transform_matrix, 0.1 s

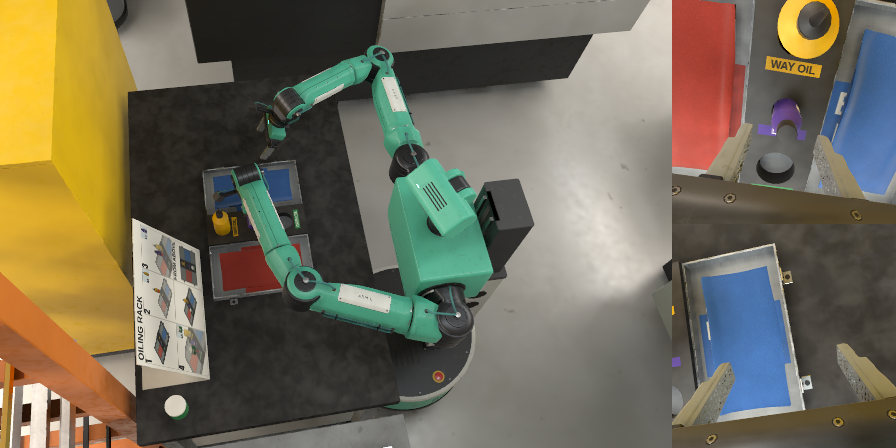R 498 -467 164, 42 0 -91, 0 -100 0, 100. L 559 -239 119, 0 0 -100, -1 -100 0, 60. Base. Camera 543 700 1842, -12 -44 -89, -99 16 6
right matrix: 0.906 -0.005 0.424 0.498 -0.004 -1.000 -0.004 -0.467 0.424 0.002 -0.906 0.164; gripper: 0.100
left matrix: 1.000 -0.007 -0.001 0.559 -0.007 -1.000 0.001 -0.239 -0.001 -0.001 -1.000 0.119; gripper: 0.060
base: 0.000 0.000 0.000

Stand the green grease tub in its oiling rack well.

right matrix: 0.906 -0.005 0.424 0.498 -0.004 -1.000 -0.004 -0.468 0.424 0.002 -0.906 0.163
left matrix: 0.999 0.036 0.004 0.558 0.036 -0.999 -0.004 -0.229 0.003 0.004 -1.000 0.126
